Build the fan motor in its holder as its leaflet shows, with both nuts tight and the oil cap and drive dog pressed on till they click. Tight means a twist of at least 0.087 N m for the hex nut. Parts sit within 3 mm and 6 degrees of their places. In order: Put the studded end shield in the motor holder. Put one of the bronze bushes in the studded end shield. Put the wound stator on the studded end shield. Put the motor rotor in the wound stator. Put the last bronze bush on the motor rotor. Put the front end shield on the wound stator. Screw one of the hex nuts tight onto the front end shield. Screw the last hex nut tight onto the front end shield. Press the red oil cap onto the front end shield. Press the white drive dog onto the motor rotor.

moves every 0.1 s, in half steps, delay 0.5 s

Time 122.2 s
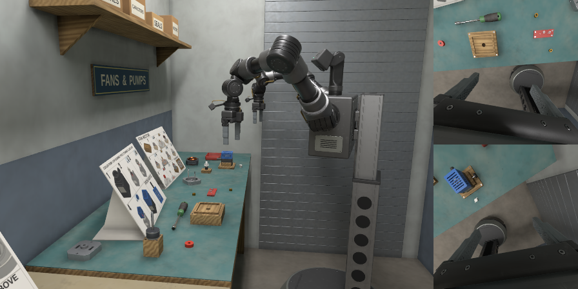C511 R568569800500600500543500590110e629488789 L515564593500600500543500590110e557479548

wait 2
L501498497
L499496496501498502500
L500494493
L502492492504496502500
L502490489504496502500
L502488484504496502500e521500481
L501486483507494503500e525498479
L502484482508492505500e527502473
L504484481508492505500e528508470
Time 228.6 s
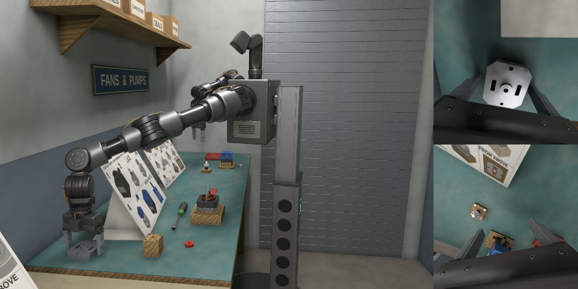C511 R472594771500600500445499584094e523499792 L393636501500600500597500477101e443543530

L500498500500500500490
L500498500500500500490
L500498500500500500490
hold
hold
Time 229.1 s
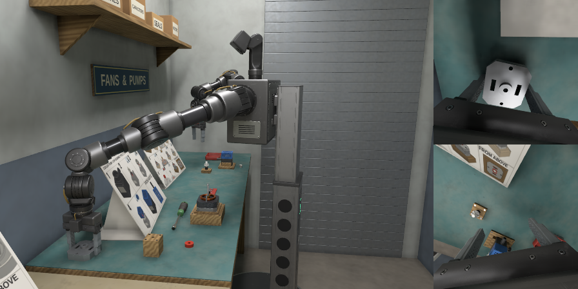C511 R472594771500600500445499584094e523499792 L393636501500600500597500477080e443544530

hold
hold
L501488502
L501472502
L502450499
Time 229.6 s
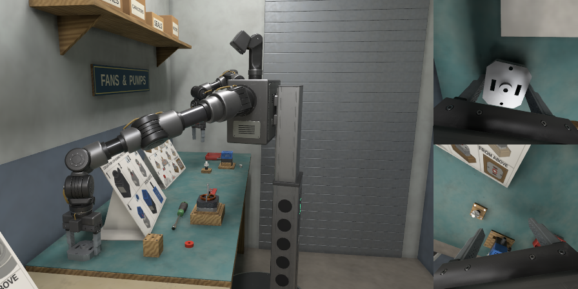C511 R472594771500600501445499584094e523499792 L393636501500600500597500477080e443544530

L502430499
L502412499
L501400502
L501400502
L503410501e511444483
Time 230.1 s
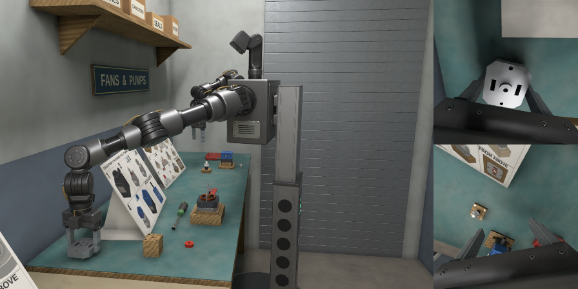C511 R472594771500600501445499584094e523499792 L393631501500600500597500477080e445539526

L501434502e506454491
L500458500e503468498
L500480500e500484500
hold
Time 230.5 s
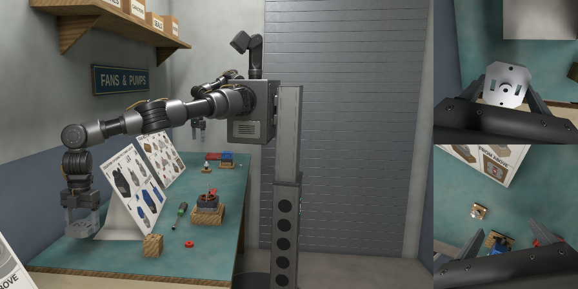C511 R472594771500600501445499584094e523499792 L393610501500600500597500477080e449528520

hold
hold
hold
B497500501
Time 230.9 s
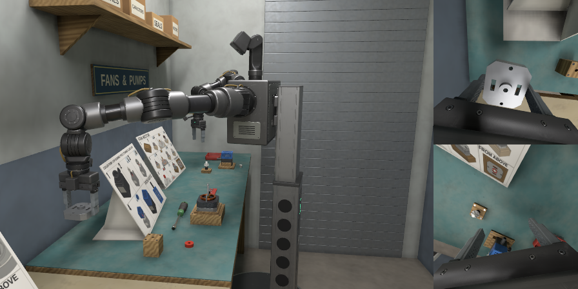C511 R472594771500600501445499584094e524499792 L393603501500600500597500477080e450521518

B488500503
L503496501 B476500506
B463500508
B452500511
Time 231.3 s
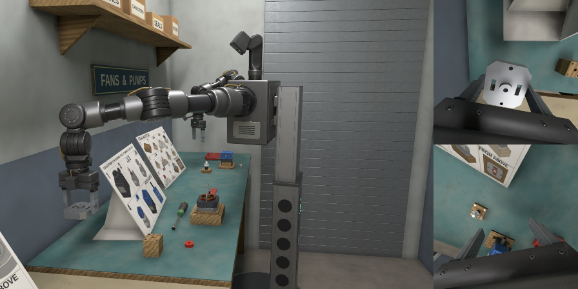C511 R472594771500600501445499584094e524499792 L393603501500600500597500477080e450520518

B444499513
B438499516
B437499515
B437499514
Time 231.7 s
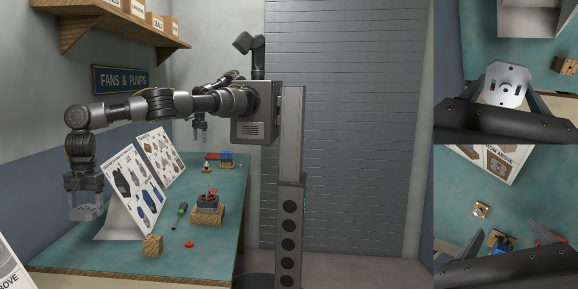C511 R478594767500600500444500583094e530499788 L403603496501600500598499478080e461520514

B439499514
B446499512
B455500510
B466500507
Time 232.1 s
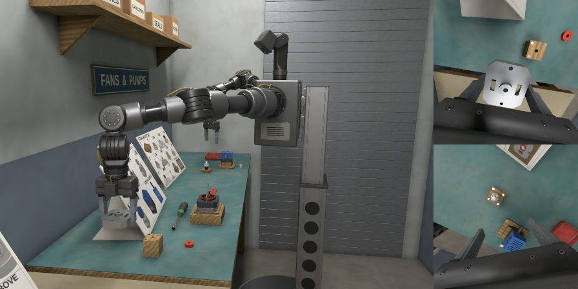C511 R498593756500600501441499580094e548499780 L435602481500600500598500482080e490520502

B477500505
hold
hold
hold
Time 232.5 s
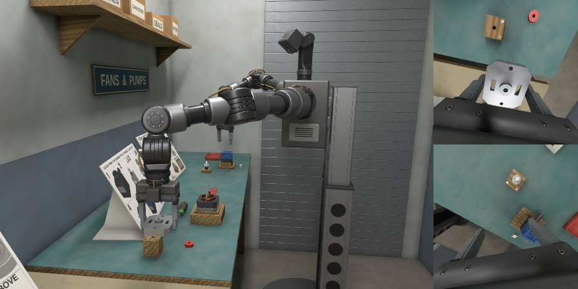C511 R516593746499600501438499578094e565499772 L464602470499600500599501486080e518520493

hold
hold
hold
L504486514
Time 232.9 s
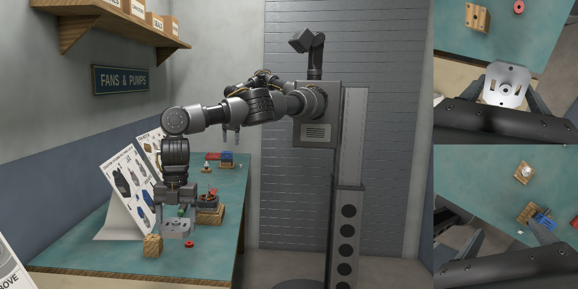C511 R521593744499600501437499578094e570499771 L471602468500600500599500487080e525520491

L505478533e522478483
L512464559e536466474
L521456584e539464472
L528458606e533468478
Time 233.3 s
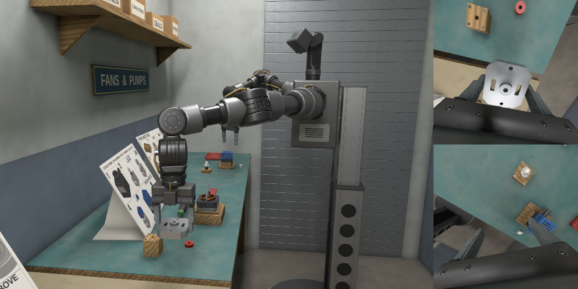C511 R520593744500600500437499578094e569499771 L470602468500600500599500487080e525520491

L529466622e523472487
L534484628e509486496
L530492633e493482507
L530496638e479478519
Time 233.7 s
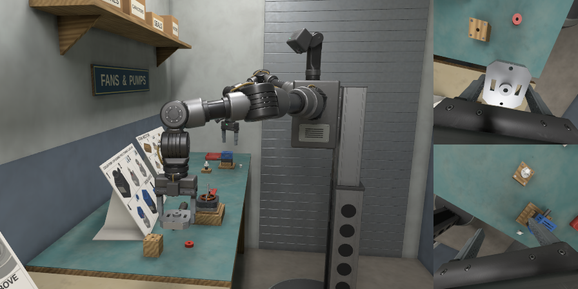C511 R520594744500600500437500578094e569499771 L472596479500600500599500487080e531515486

L532498641e466480529
L534498640e457484537
L531496640e447480547
L529498636e440480558
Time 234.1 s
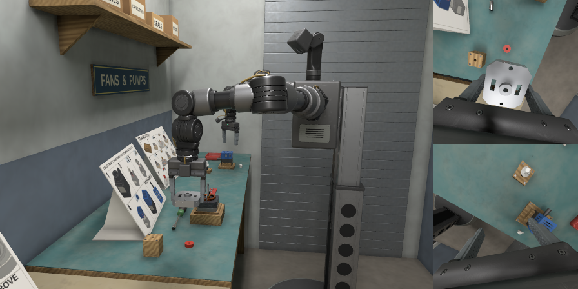C511 R520593744500600500437499578094e569499771 L479592508499600499599501487080e534510485

L529500636e435482569
L528500630e434486579
L525502622e438488584
L521512598e449496572
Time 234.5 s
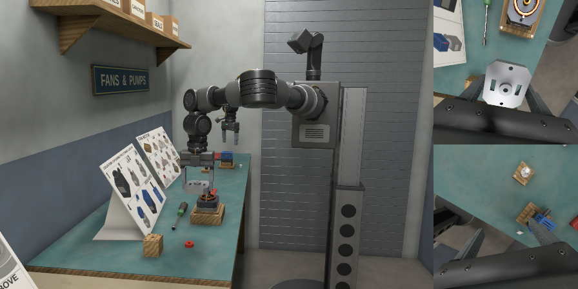C511 R520593745500600500437499578094e569499771 L484592533499600499599501487080e525506492

L515518571e462504556
L507524541
L504526517
L501520504
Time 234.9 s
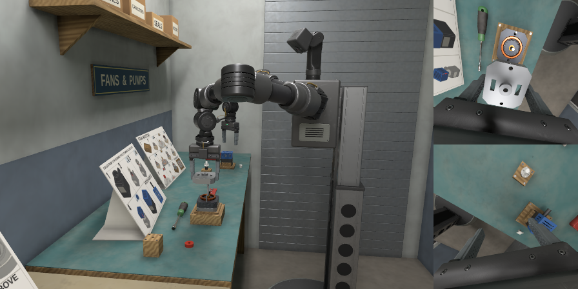C511 R520594745500600500437499578094e569499771 L490593563500600499599500487080e511503508

L501514502
L501506502
hold
hold
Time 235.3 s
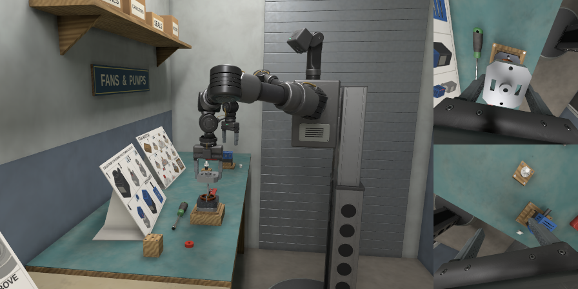C511 R520594745500600500437499578094e569499771 L491597570500600500599500487080e506505516

hold
hold
L500506500500502500500
L498514501
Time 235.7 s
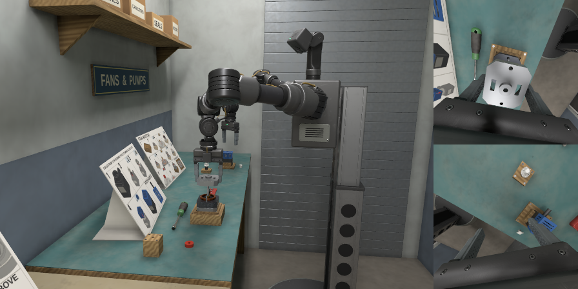C511 R520594745500600500437499578094e569499771 L491599570500600500599500487080e505506516

L498518501
L497520502
L498516501500502500500
L500510500
L500510500
L501516502
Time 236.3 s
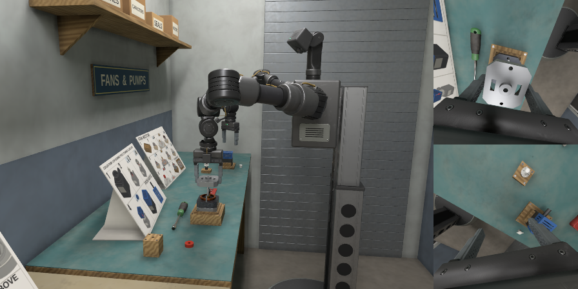C511 R520594745500600500437499578094e569499771 L491602570500600500599500486080e504508517

L501518502
L500516500
L499512498
L499506498
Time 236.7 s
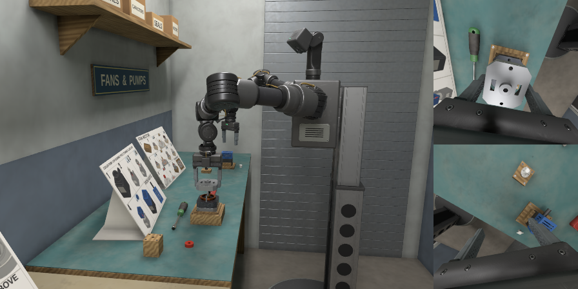C511 R520594745500600500437499578094e569499771 L491604570500600500599500485080e504510517

L502502499
hold
L502502499
L501500502
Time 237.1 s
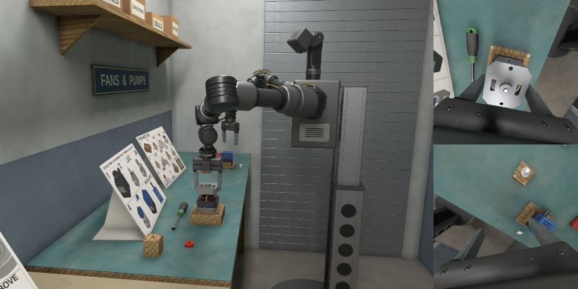C511 R520594745500600500437499578094e569499771 L491608571500600500599500485080e503513518

L501500502
L499500503
L498500501
L497500499
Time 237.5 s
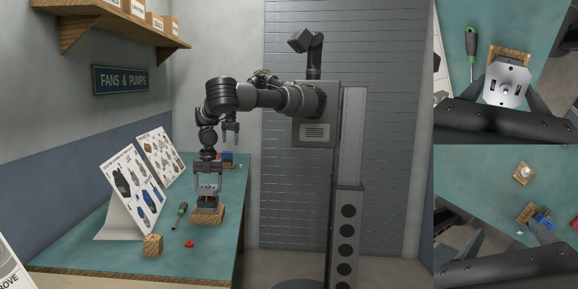C511 R520594745500600500437499578094e569499771 L491609570500600500599500485080e503513518

hold
L498500497
L499502498
L500504500
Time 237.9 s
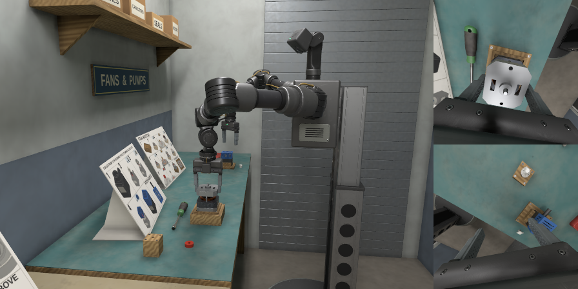C511 R520594745500600500437499578094e569499771 L491610571500600500599500485080e503513518

hold
hold
hold
L500508500
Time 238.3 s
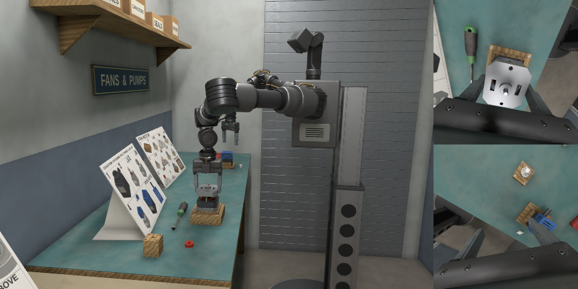C511 R520594745500600500437499578094e569499771 L491610571500600500599500486080e503514518

L500516500
L499522498
L499522498
L499518498
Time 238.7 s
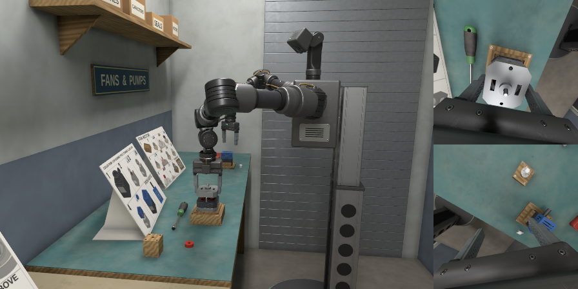C511 R520594745500600500437499578094e569499771 L491610571500600500599500485080e503514518

Le499500503
L500504500
hold
hold
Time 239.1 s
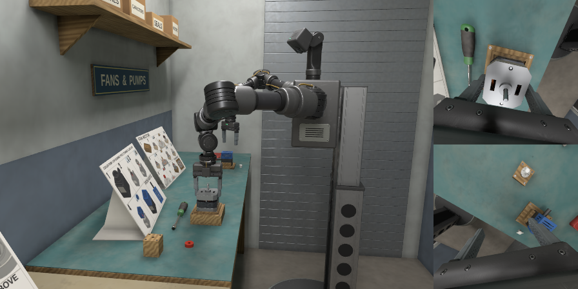C511 R520594745500600500437499578094e569499771 L491615571500600500599500486080e502517518

hold
L499504498500500500514
hold
hold
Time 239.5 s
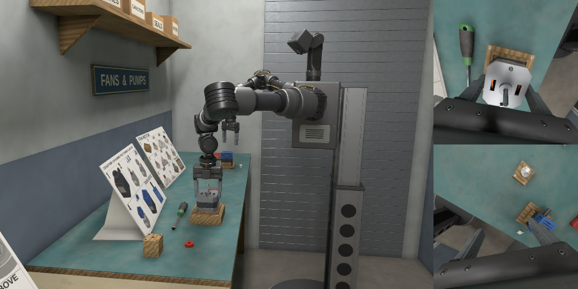C511 R520593745499600500437499578094e570500771 L491616571500600500599500485080e502517519

hold
hold
hold
hold
L500486500
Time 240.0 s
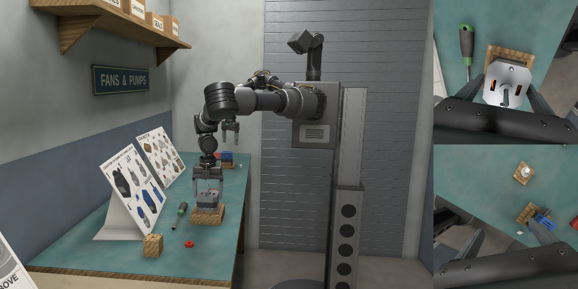C511 R520594745500600500437499578094e570500771 L490616570500600500599500485094e502517519

L500470500
L501446502
L502428506500500500491
L502422525
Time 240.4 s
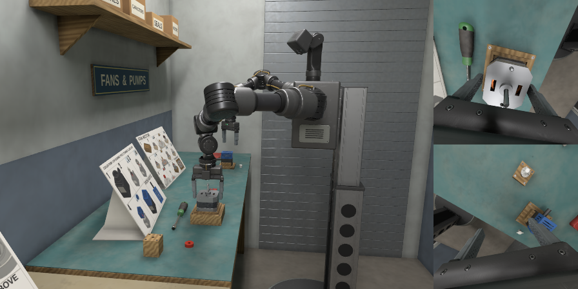C511 R520594745500600500437499578094e570500771 L491616570500600500599500485094e502517519

L503434548500500500473e487450539
L506456582
L505478609500498500472
L505496625
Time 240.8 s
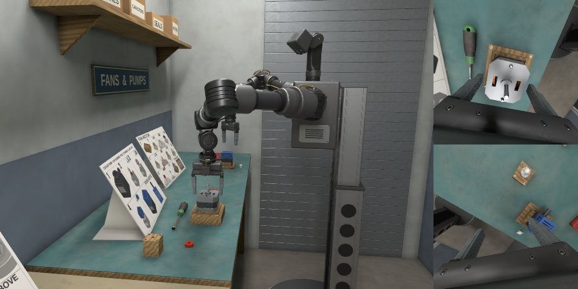C511 R520594745500600500437499578094e570500771 L491606571500600500599500485094e504511517

L505506633500498500483e467500632
L508522629
L506536623500500500494
L507554620
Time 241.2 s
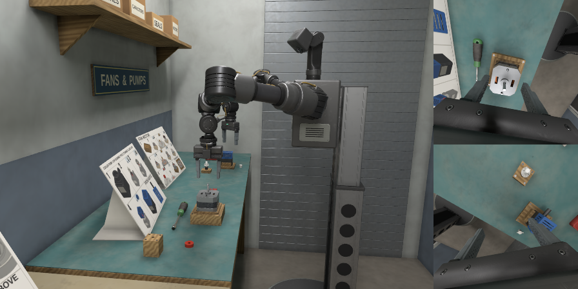C511 R520594744500600500437499578094e569499771 L491596586499600500599501486053e499504531

L506566615500498500495
L507574613e506556615
L506574608501498502497e516558612
Re501504502 L504570593e520554597
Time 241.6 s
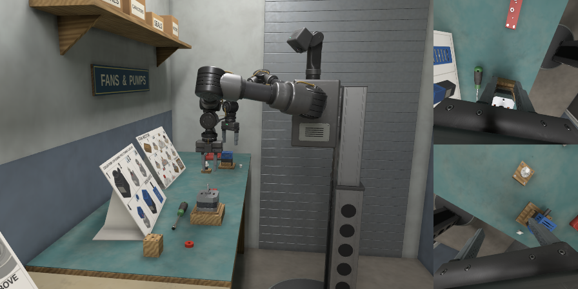C511 R520594745500600500437499578094e569499771 L492600613500600500599500487030e492506558

L502560575
L499550546
L500540522
L497526507
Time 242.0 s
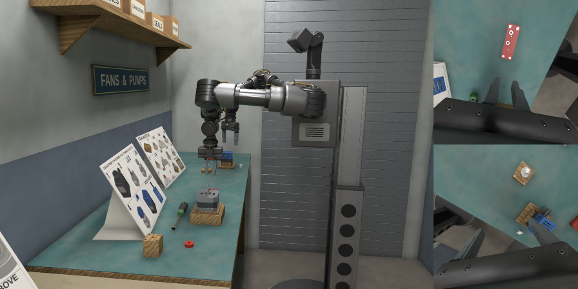C511 R520594745500600501437499578094e569500771 L493613634500600499599499488022e493518583

L498516501501500502503
hold
L502502499500500500496
hold
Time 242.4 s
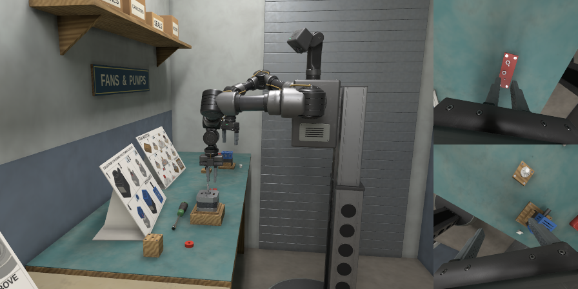C511 R520594745500600500437499578094e569500771 L494625648500600499599500488022e497527595

hold
hold
hold
hold
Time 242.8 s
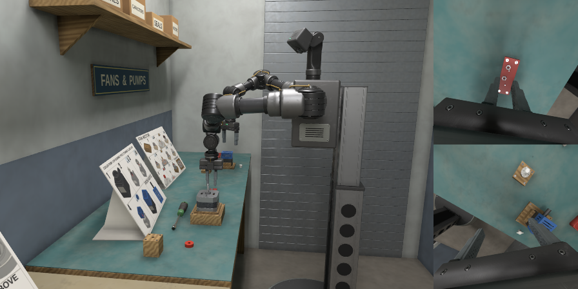C511 R520594745500600500437499578094e569500771 L494628649500600500599500488023e497528596

L497506499500512500500
L496514498502524499500
L496524498502538499500
L496528498500544500500
L497526499501534502500
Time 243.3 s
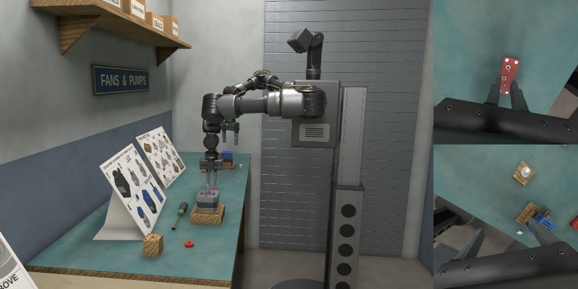C511 R520594745500600500437499578094e569500771 L493628649500600500599500487021e497528596

L499518498501516502500
L501512497500506500500
L501508497
L500504500
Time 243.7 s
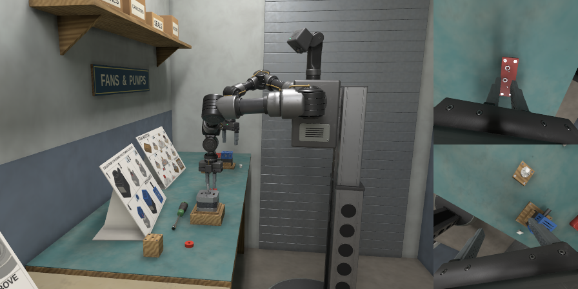C511 R520594745500600500437499578094e569500771 L493632648500600500594500465021e497530597

hold
hold
hold
L499500498500500500479
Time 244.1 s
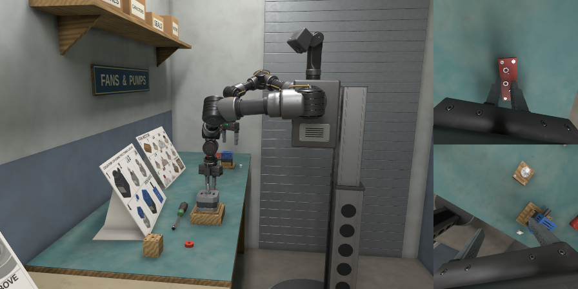C511 R520594745500600500437499578094e569500771 L493635648500600500590500457021e498532597

hold
hold
hold
hold
hold
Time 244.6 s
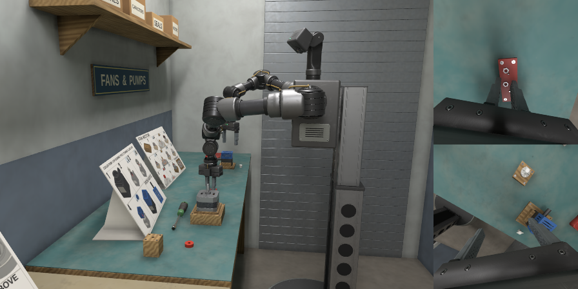C511 R520594745500600500437499578094e569500771 L492635648500600500590500457021e498532597

L502492499
L502480499
L500464500e496468498
L500446500
L500442500
L502454499
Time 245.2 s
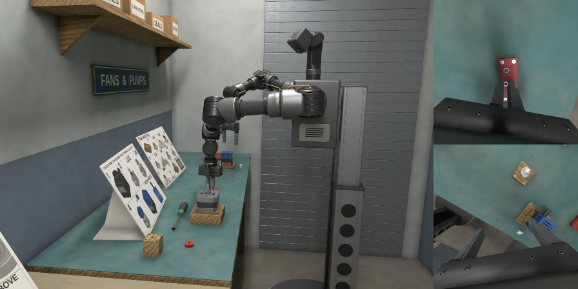C511 R520594745500600500437499578094e569500771 L493635648500600500590500457009e498532597

L502472499
L500486500
hold
hold
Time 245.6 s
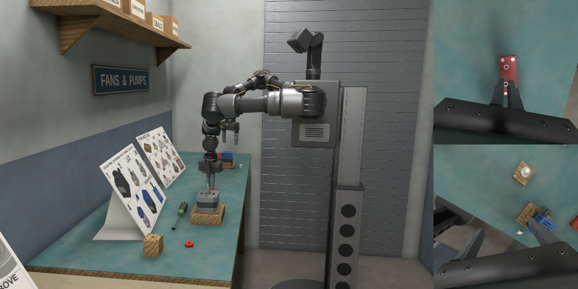C511 R520594745500600500437499578094e569500771 L492625648500600500590500457009e497524595

L498492487500492500500
L498480468500482500500
L497460440500468500500
L496444417500454500500e478460412
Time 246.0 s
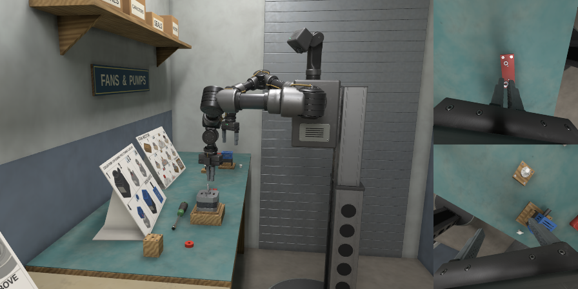C511 R520594745500600500437499578094e569500771 L493621648500600500590500457009e496521595

L495432398502444499500e481452391
L496426388501438497500e488450379
L494424385499436498500e499442381
L494422382499434498500e512428383
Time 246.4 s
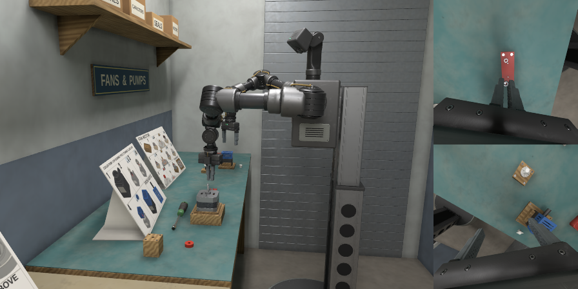C511 R520594745500600500437500578094e569500771 L492619644500600500594500465009e494519588

L495434379499434498500e519440380
L496448376499434498500e524464377
L493468368499430498500e531484372
L494484366499428498500e538498372
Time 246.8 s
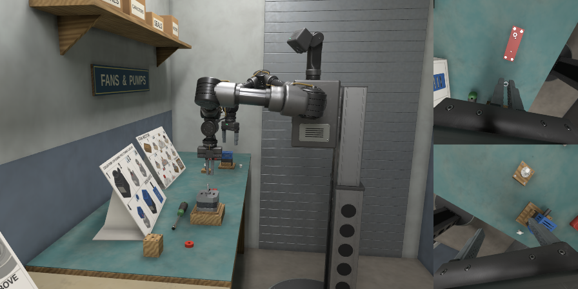C511 R520594745500600500437499578094e569500771 L492604623500600501600500506009e492508564

L494504366499428498500e543512376
L493518373499434498500e545522387
L496532395500446500500e540530412
L497542418500458500500
